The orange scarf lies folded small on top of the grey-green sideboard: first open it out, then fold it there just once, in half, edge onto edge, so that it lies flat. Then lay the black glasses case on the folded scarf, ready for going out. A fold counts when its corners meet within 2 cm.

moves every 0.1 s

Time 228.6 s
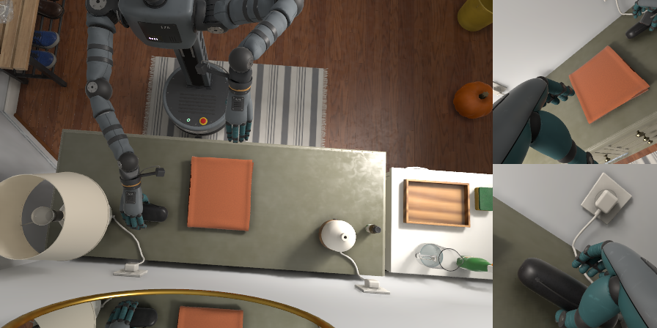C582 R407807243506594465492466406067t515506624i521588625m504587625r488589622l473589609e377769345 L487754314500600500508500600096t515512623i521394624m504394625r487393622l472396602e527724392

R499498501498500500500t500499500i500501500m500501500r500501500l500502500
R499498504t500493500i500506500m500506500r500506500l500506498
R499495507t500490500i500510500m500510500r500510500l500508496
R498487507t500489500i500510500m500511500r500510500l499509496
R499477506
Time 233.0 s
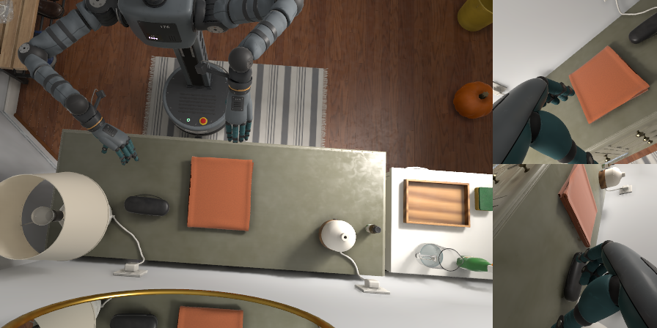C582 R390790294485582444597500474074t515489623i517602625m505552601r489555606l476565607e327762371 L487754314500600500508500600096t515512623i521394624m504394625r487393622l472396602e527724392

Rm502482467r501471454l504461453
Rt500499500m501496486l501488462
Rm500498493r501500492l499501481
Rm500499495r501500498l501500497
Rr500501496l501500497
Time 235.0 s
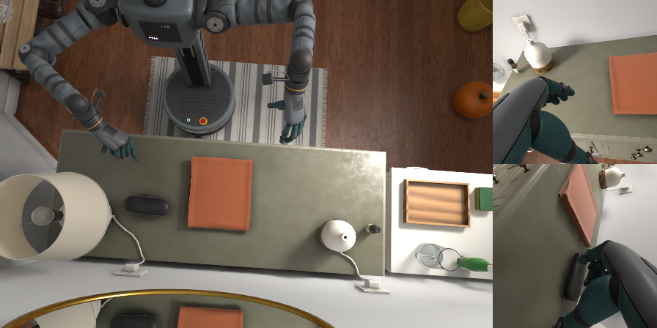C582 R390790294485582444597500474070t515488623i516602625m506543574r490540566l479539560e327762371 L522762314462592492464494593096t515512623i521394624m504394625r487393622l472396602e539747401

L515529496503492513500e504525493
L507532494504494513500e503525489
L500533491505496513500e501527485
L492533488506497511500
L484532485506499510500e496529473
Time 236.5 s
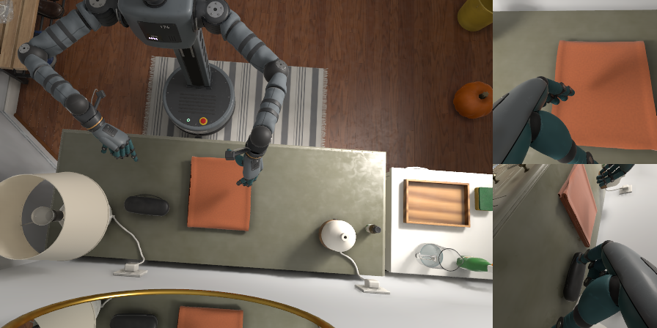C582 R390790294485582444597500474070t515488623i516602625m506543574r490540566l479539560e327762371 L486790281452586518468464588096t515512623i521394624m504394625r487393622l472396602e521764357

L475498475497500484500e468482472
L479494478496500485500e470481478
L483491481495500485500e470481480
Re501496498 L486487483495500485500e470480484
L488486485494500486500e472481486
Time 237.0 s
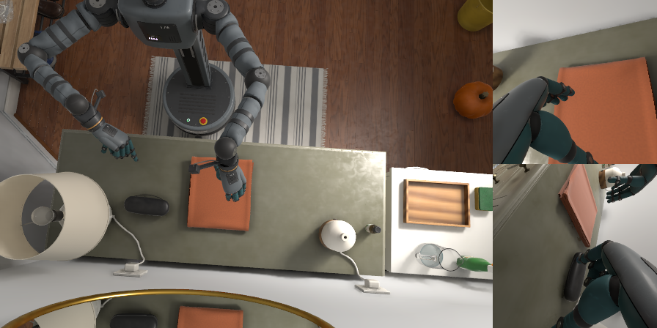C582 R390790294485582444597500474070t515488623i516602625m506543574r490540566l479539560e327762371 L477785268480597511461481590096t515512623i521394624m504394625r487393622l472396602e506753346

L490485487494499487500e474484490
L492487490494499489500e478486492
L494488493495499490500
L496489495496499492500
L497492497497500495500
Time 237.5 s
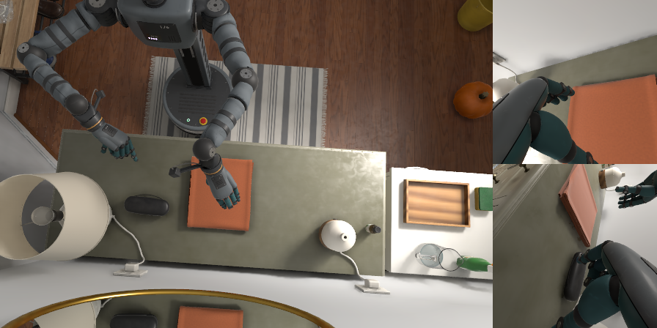C582 R389790294485582444597500474070t515488623i516602625m506543574r490540566l479539560e327761371 L474778262498600502457498590096t515512623i521394624m504394625r487393622l472396602e496747343

L499496499497500497500
L500499501
hold
hold
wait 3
L501502504
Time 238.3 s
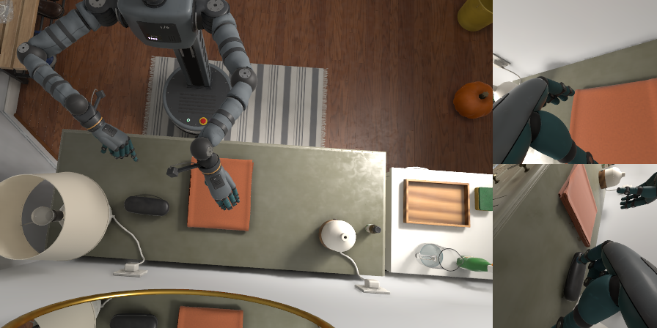C582 R389790294485582444597500474070t515488623i516602625m506543574r490540566l479539560e327761371 L474777262500600500457500590096t515512623i521394624m504394625r487393622l472396602e495746343

hold
hold
hold
hold
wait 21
L500515502t500498500i500501500m500501500r500502500l500501501
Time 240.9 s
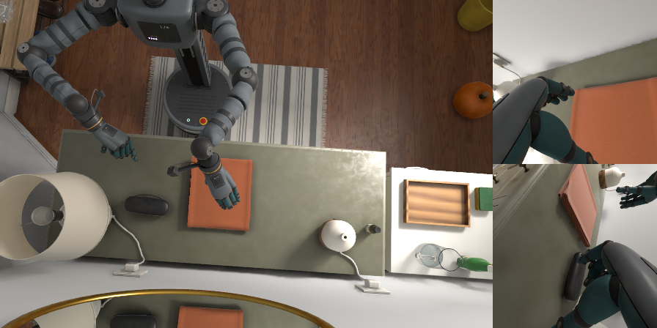C582 R389790294485582444597500474070t515488623i516602625m506543574r490540566l479539560e327761371 L474778262500600500457500590096t515512623i521394624m504394625r487393622l472396602e496746343

L500531502501500500500t500493502i500504501m500502500r500504500l500502501
L500541502t500497501m500503500r500503500l500502501e503514499
L500544502t500498501r500502500
L501540502m500503500r500502500l500501501
L500534502501500501500
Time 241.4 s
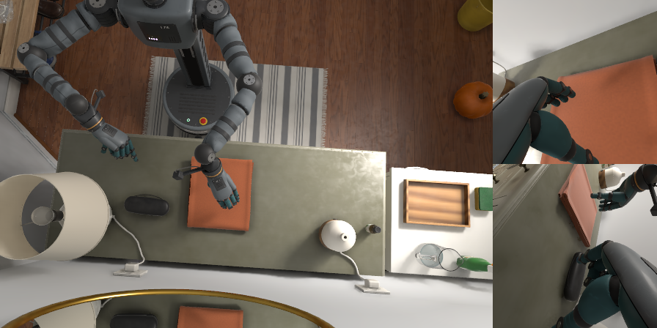C582 R390790294485582444597500474070t515488623i516602625m506543574r490540566l479539560e327761371 L474799262500600501457499590095t515508624i521398625m504398625r488398622l472398604e499755343

L500526502r500501500
L500520502
L500516502
L500515502
L500509503500504500500
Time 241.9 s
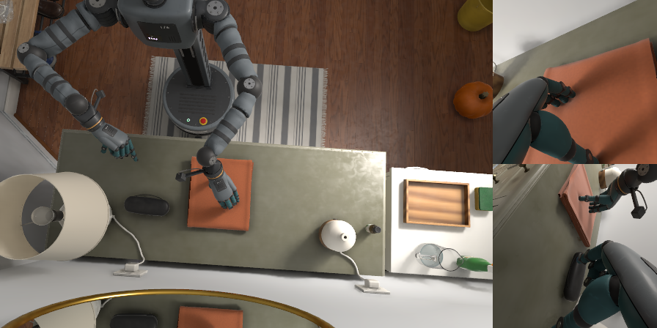C582 R389790294485582444597500474070t515488623i516602625m506543574r490540566l479539560e327761371 L474809263499600502458498591094t515508624i521398625m504398625r488398622l472399604e500760343

L499504504500507500500i500501500
L498503506500511500500
L498503507500514500500
L498503507501515500500
L497502507501516500500t498501499i500502501
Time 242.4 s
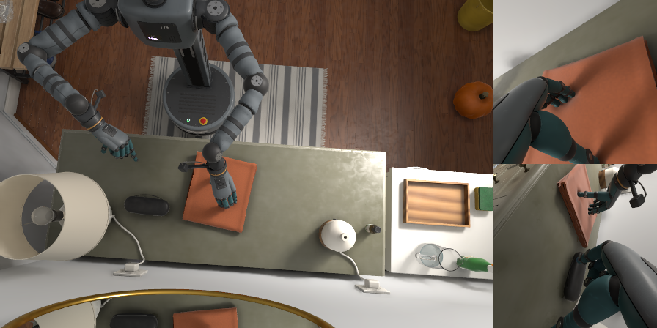C582 R390790294485582444597500474070t515488623i516602625m506543574r490540566l479539560e327761371 L473809265500600501479499598094t516507625i521398625m504398625r487398622l472399604e505761345

L497502508501516501500
L497503508501516501500i501502501
L497503508501516500500e507499504
L497503508500516500500i501502501m501501501e506499503
L497503508500516500500
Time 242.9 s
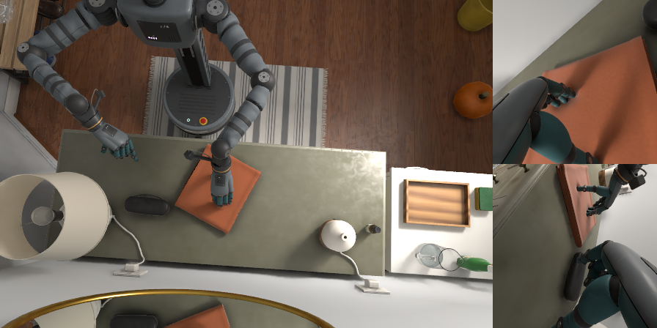C582 R390790294485582444597500474070t515488623i516602625m506543574r490540566l479539560e327761371 L472809268500600501508499600095t515508624i521398626m504398625r487398622l472399604e510761348

L497503508501516500500
L497503508501516500500
L497503508501516500500
L497503508501516500500i501502500m501501500
L498503508501516500500
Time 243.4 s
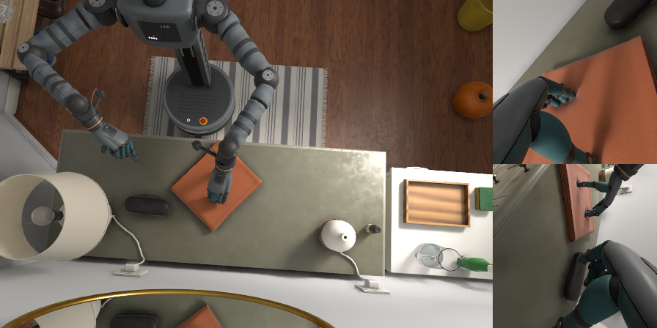C582 R390790294485582444597500474070t515488623i516602625m506543574r490540566l479539560e327761371 L471809270501600500536499593094t515508624i521399626m504399626r488398622l472399604e513763351

L498503508501517500500
L497503508501517500500
L497503508501516500500i500501500m500500499
L498503508501516500500
L498503508501516499500
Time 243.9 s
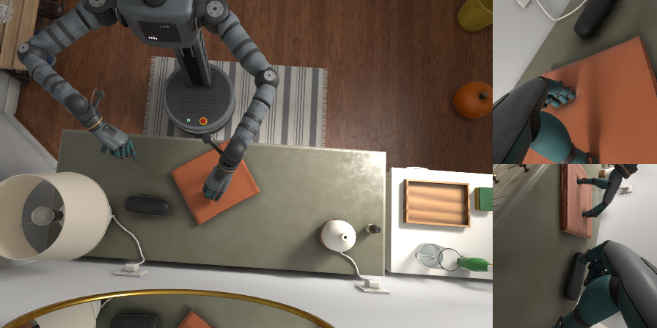C582 R390790294485582444597500474070t515488623i516602625m506543574r490540566l479539560e327761371 L470809273501600500562499578094t515508624i521399625m504399625r488398622l472399604e514765351

L497503508501516499500
L497502508501516500500t499500500m500499501
L497502508501516500500t499498500i500501501
L497503508501515500500t499497501
L498503507501512499500t499496501
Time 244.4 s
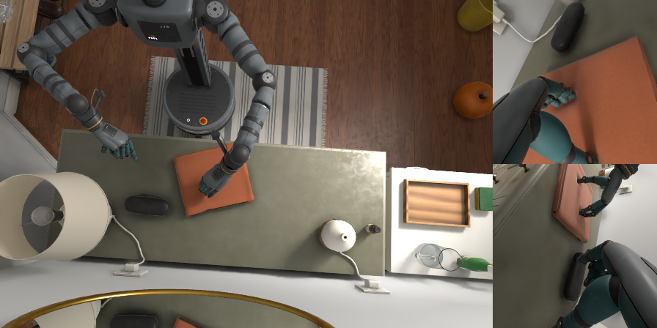C582 R390790294485582444597500474070t515488623i516602625m506543574r490540566l479539560e327761371 L469809276501600500581499559092t515506624i521399626m504398625r487398622l472399604e512766350

L498503505501508499500i501501500m501500500
hold
L499503503r500499500
hold
Lt500499500
hold
hold
hold
Lr500501500
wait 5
Li501502501
Lm501500501r500499500
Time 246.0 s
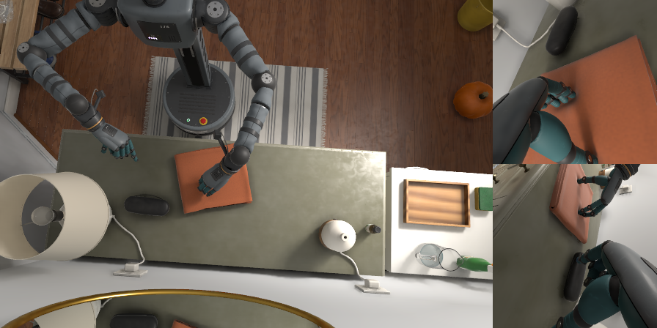C582 R390790294485582444597500474070t515488623i516602625m506543574r490540566l479539560e327761371 L468809277501600501583499556091t515505624i521399626m504399625r488398622l472399604e511767349

hold
hold
hold
Lm501500500
Li500501500r500501500
Lt500499500
hold
hold
Lm500500499
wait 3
Lt501498501r500499500
Lm501500501
hold
L499503504500502500500
L497503508500506500500t500499500
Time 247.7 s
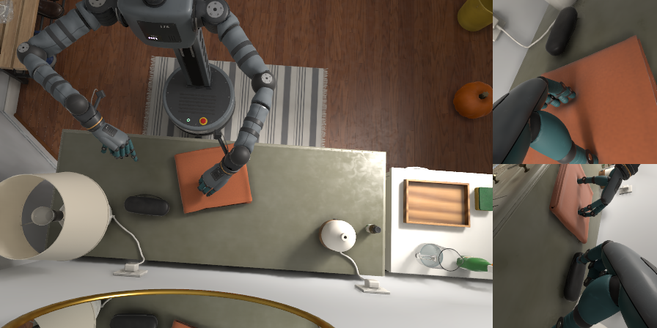C582 R390790294485582444597500474070t515488623i516602625m506543574r490540566l479539560e327761371 L468809277501600500584499555091t516504625i521399625m504399625r488398622l472399604e511767349

L495503512501510499500
L493503515501512499500e498496498
L491503516501512500500e498498498
L490502516501512499500
L485503514501511499500
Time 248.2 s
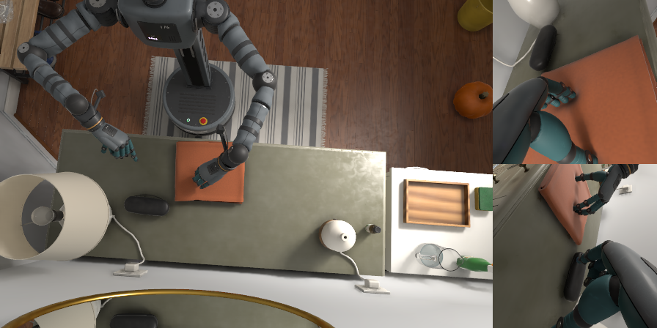C582 R390790294485582444597500474070t515488623i516602625m506543574r490540566l479539560e327761371 L465809283501600500593499538091t515504625i521399625m504399625r488398622l472399604e512767350

L474503510t501499500
L466503507
L464503506m500499500
L466503505500501500500i500499500r500501500
L471503505
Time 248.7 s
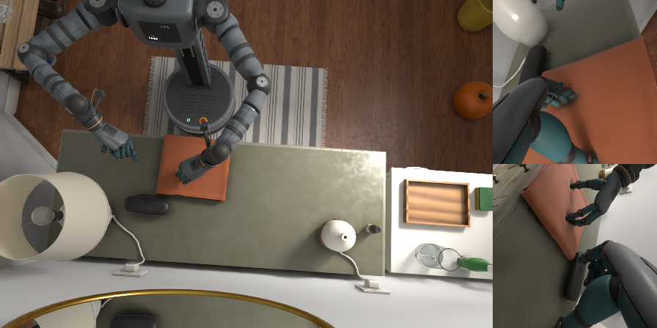C582 R390790294485582444597500474070t515488623i516602625m506543574r490540566l479539560e327761371 L449809286501600500594499533091t515505624i521400626m504399625r488398622l472399604e507767347

L479500504
L489494503
L496488503e495488496
L499480502t500500501m500499500e495486496
L507477501500498500500t500504500i500498500m500498500r500498500l500499500e500489500
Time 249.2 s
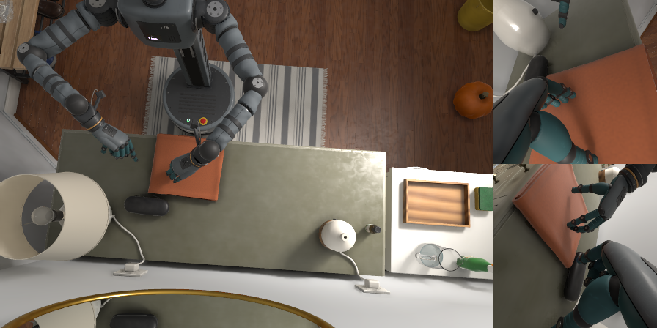C582 R389790294485582444597500474070t515488623i516602625m506543574r490540566l479539560e327761371 L444804286502600500595498532091t516504625i521399626m504399626r488399622l472399604e504764345

L521478501500492501500t499505500e509489504
L534480500499487501500t500504499i500498500m500498500r500497500l500499499
L543483500498485499500l500498499
R508501500t500503501i499501500 L547487499497484497500t500502500
R522502498500498500500 L547493500496485496500
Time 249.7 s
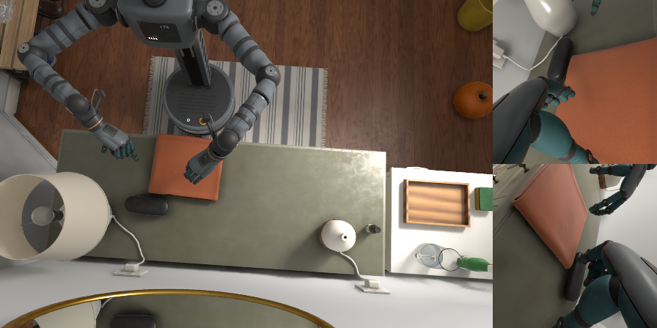C582 R391790294485582444597500474069t515488623i515602625m506543574r490540566l479539560e328761371 L462793285503600498585499553096t515510624i521397625m504396626r488395622l472398604e516760352

R536504496500497501500t500506501i499497500 L547496500496485495500i500499500m500499500l500498499
R546505495500496501500t500507502i500495502m500500499l500500499 L548497500496485494500i500499500
R551504494500496501500t500502500i500498500m501500500l501500500 L548497500496485493500i500499500r500499500e515494518
R552504494500496501500t500504500i500495500m501500500 L548497500496485493500e513494517
R552504494500496501500t500508500i500491500m500500501 L547496500495485494500t500501500m500499500r500499500e511496515
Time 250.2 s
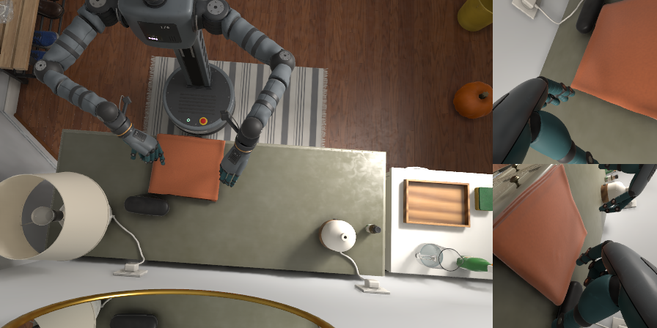C582 R416792290488582444598502481060t515495625i515597626m507543574r490540566l479539560e343761356 L490791284515599492565496576096t515511624i521395625m504395626r488395622l472397603e526758363

R551504495500495501500t500509500i500496500m499500500 L546496500495485494500
R551505495500495500500t500510500i500496500e543496482 L546496500496485494500i500499500l500499500
R550506494499496500500t500502500i500497500 L546496500496485494500
R550507494t500502500i500491500 L545497500495486494500t500501500m500499500r500499500
R550510495t500502500i500496500 L543496500495487494500
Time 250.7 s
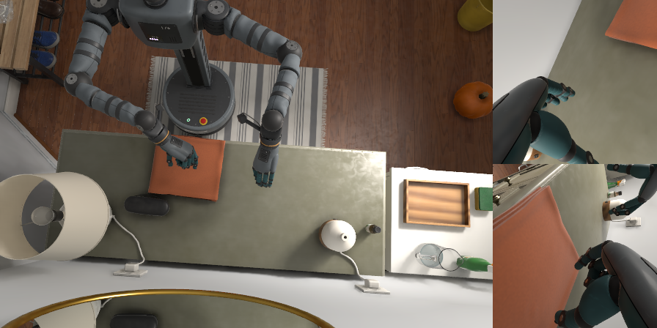C582 R445795285490582444599504488045t515505625i515587626m506543574r490540566l479539560e368760346 L516789283528595490541498591096t515511623i521396625m504394626r487394622l472397603e532758371

R549513496t500508500i500497500 L539497500496488494500
R547514496i500496500 L530498500497490495500e501497502
R541512496t500502500 L519499501498493497500e500497500
R533510498499499499500t500502500i500496500 L508500501e499498499
R521508499i500497500 L500500502500499499500
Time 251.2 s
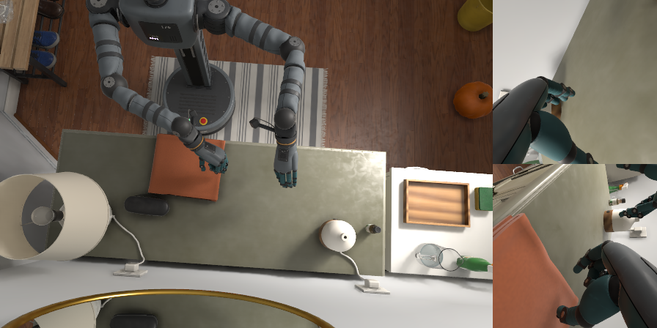C582 R468801283490582444599504488036t515512625i515581626m506543574r490540566l479539560e394762346 L532788282536593490526500597096t515512623i521396625m504394626r487393622l472398603e533758374

R509503500
Ri500498500 L497500501
R498500502500500500500t500505499i500493499m500500498r500500499l500500499
Rt500500499i500499500m501500500r500501500l500501500
Rt500501500i500502500
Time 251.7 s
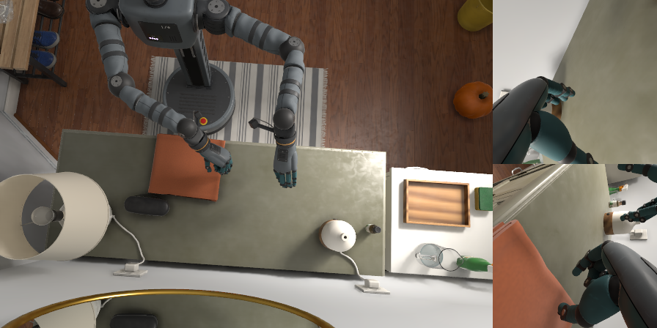C582 R472802282491582444599504489029t515516624i515575625m506543573r490540566l479539559e398763347 L531787282536593491526500597096t515512623i521396625m504394626r487393622l472398603e533758373

Rt500499500m500500501r500500501l500500501
hold
R497500502 L498499501
hold
hold
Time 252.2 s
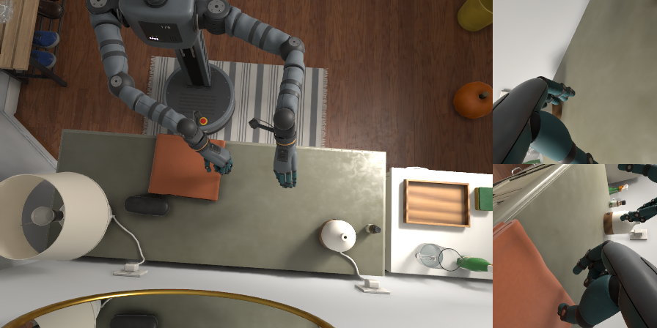C582 R472802282491582444599504489031t515515624i515579625m506543574r490540567l479539560e397763347 L531787282536593491526500597096t515512623i521396625m504394626r487393622l472398603e533757373

R498500503
hold
R498502502
R499509501
R500516501
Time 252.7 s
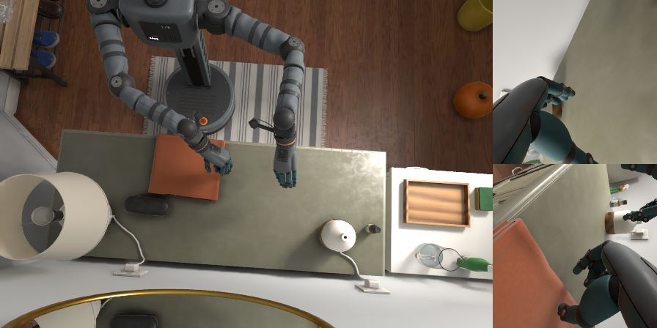C582 R472804282491582444599504489031t515515624i515579625m506543574r490540567l479539560e397764347 L531787282536593491526500597096t515512623i521396625m504394626r487393622l472398603e533757373

R500517501
R499515502
R498509503
hold
R498501502
Rt500501500i500499500
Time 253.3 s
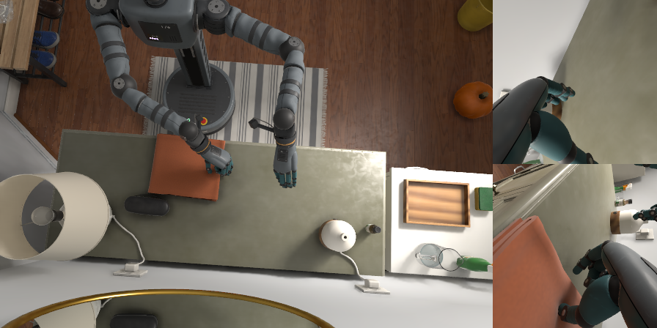C582 R472809281491582443599504489031t515515624i515579625m506543574r490540567l479539560e398767347 L531787282536593491526500597096t515512623i521396625m504394626r487393622l472398603e533757373

hold
R497500502t500503500i500498500
R496500502i500497500r500500499l500500499
R496500502t501508499i501492499m500500498r500500498l500500498
R496501502t501503500i500496500m500500501r500500499l501500500
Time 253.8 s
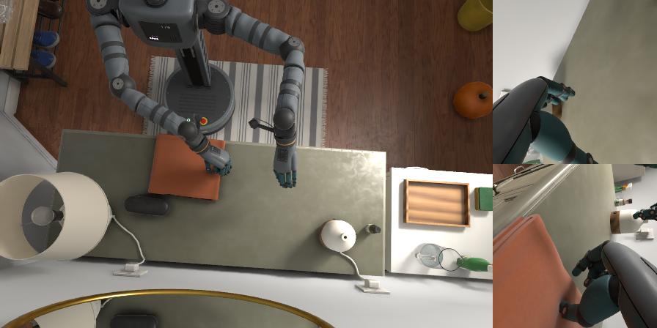C582 R472809281491582444599504489024t515520624i515573625m506543573r490540565l479539559e397767347 L531787282536593491526500597096t515512623i521396625m504394626r487393622l472398603e533757373

R495501503t501503500i500497500m500500501
R496500503t501508499i501492499m500500499r500500499l500500499
R495500502t500502500i499496500m500501500r500500501l500500501
R495500502t500502500i499496500
R496501503t500502501i499498501m500500501l500500501
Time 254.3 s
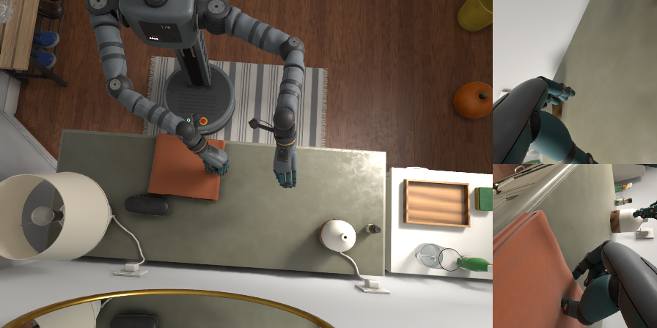C582 R470809282491582443599504489017t515525624i515568625m506544574r490540566l479539560e395767346 L531787282536593491526500597096t515512623i521396625m504394626r487393622l472398603e533757373

R496501503i500496500
R495501502t500503501i500495500
R495500502t501504500i500495500
R495500502t501504500i501495500
R496500502t501504500i501496500
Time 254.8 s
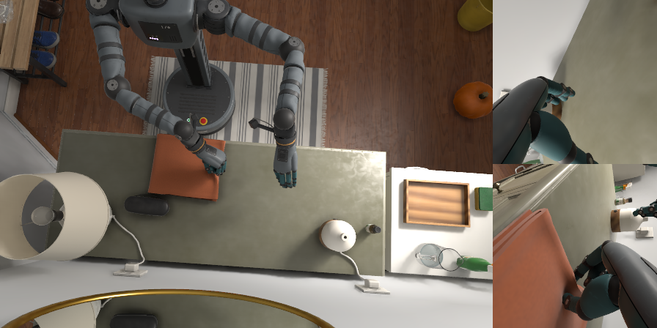C582 R468809282491582444599504489007t515531624i516562626m506543574r490540566l479539560e393767346 L531787282536593491526500597096t515512623i521396625m504394626r487393622l472398603e533757373

R496501502t500504500i500495500
R495501502t500504500i500496500
R495501502t500504500i500495500
R496500502t501504500i501493499
R496500503t501504500i501493499
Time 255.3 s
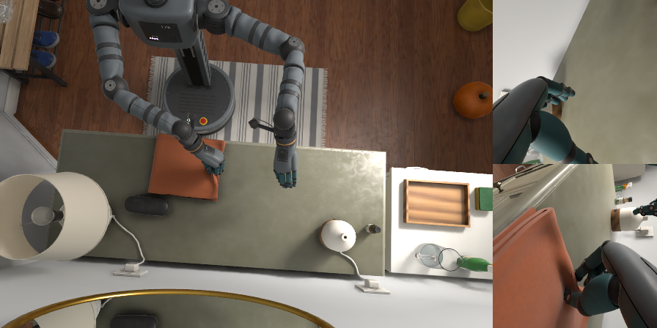C582 R467809282491582444599504489000t515535625i516556626m506543574r490540566l479539560e391767346 L531787282536593491526500597096t515512623i521396625m504394626r487393622l472398603e533757373

Rt500505500i501493499
R497500502t500506500i501493499
R497493502500499499500t501507499i501497499
R495485502500498497500t501506498i501493498
R491477502499498497500t502514496i503484495m500500499r500500498l500500498e490488498
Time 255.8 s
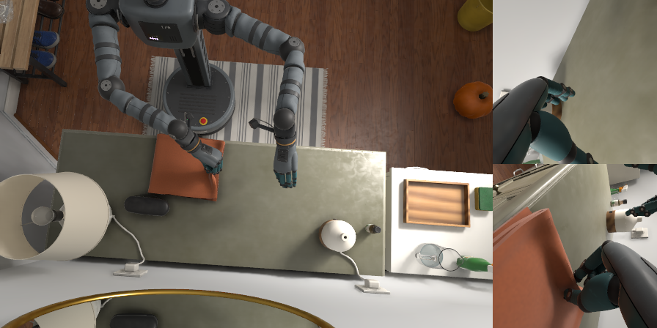C582 R465805282494582443600501491000t515537625i516556627m506543574r490540566l479539560e388766345 L531787282536593491526500597096t515512623i521396625m504394626r487393622l472398603e533757373

R487471503t502520492i504476491m500500497r500500497l501500497e488480498 L498500502
R486471503500500499500t502524491i504474489r500500497e491476499
R488476503m500500497r500500497l501501497e491481501
R492486502m500500497r500500497
R497495502m500500497r500500497l500500498
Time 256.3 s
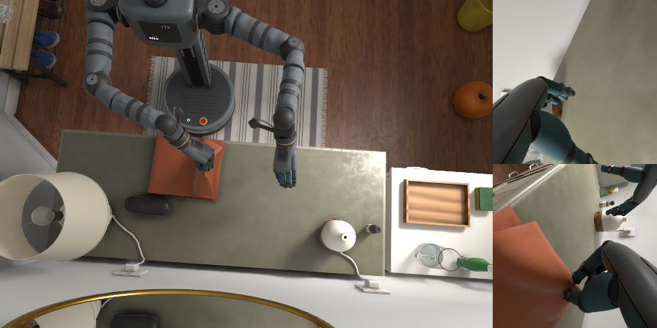C582 R460792283495582443600500491000t515537625i517554626m506543569r490540561l479540555e382757345 L531787282536593491526500597096t515512623i521396625m504394626r487393622l472398603e533757373

Rm500500497r500500497l500500498
Rm500500497l500500498
Rm500500497r500501497l500501498
Rm500500497l500501498
hold
Rm500501498r499501499l500501499
Rl500501499
Rm500501499r500501499
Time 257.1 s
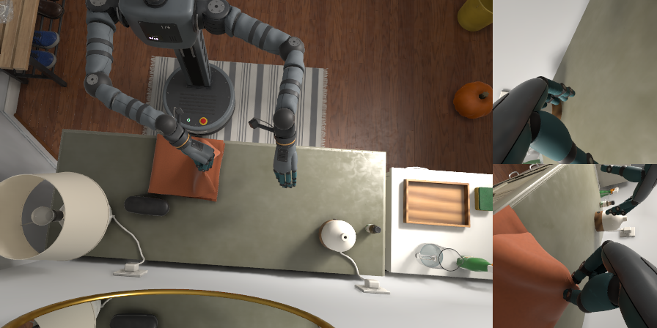C582 R460792283495582443600500491000t515537625i517554626m506545563r490542556l478542551e382757345 L531787282536593491526500597096t515512623i521396625m504394626r487393622l472398603e533757373

Rr500501499
Rr500502499
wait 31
R496499502
R486491502
R475481502
R466476503
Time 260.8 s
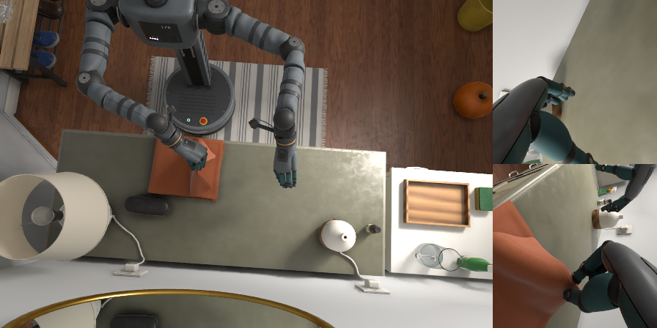C582 R453787283495582443600500491000t515537625i517554626m506545563r490543556l478542551e376755345 L531787282536593491526500597096t515512623i521396625m504394626r487393622l472398603e533757373

R459475504
R454479504
R452484504e466493509
R450489505
R449492505
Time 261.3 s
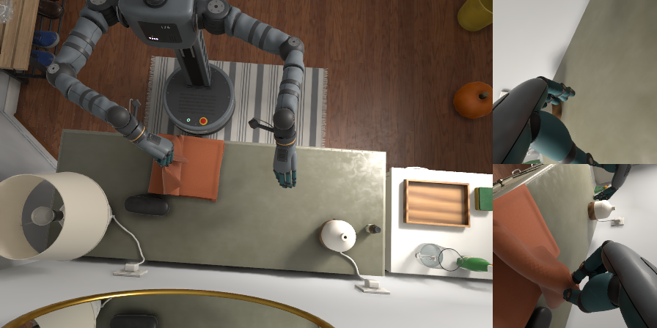C582 R427777285495582443600500491000t515537625i517554626m506545563r490543556l478542551e356752350 L531787282536593491526500597096t515512623i521396625m504394626r487393622l472398603e533758373

R448497505500500499500
R448502505500500498500
R448506505500500497500
R449508505500500496500e469510523
R449510505500500496500
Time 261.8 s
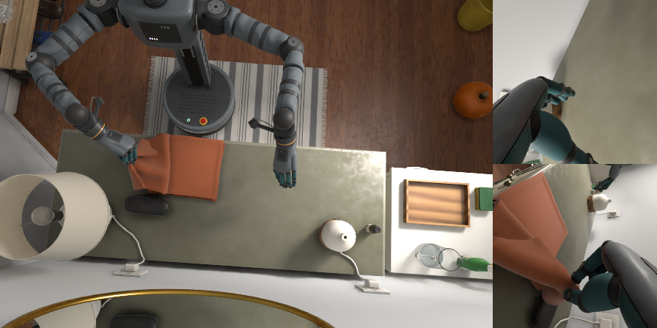C582 R399779287500581442599494491000t515537625i517554626m506545563r490543556l478542551e336758362 L531787282536593491526500597096t515512623i521396625m504394626r487393622l472398603e533758373

R450512505500500496500
R452518505500500494500
R453524505500500492500
R456527504500500492500
R461527504500500492500
